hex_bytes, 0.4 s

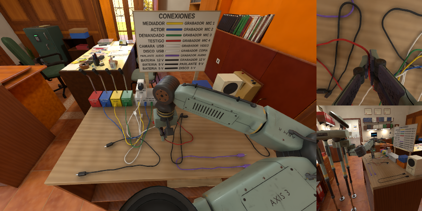R 25 438 299, 0 100 2, -99 0 -16, 1. Base. Head 0 41. Camera 507, 0 66 75, 100 0 0

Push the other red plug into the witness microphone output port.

9137E27718188B4831FFA800800800800800
